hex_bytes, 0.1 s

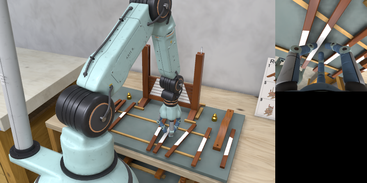R 122 738 910, 0 100 -1, 89 0 -46, 25, tips 0 -20 146, 17 10 146, -17 10 146. Base. Camera 787, -1 50 87, 100 3 0

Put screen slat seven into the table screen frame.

7FB7F7801800800800D39800800800800800800800800800800800800
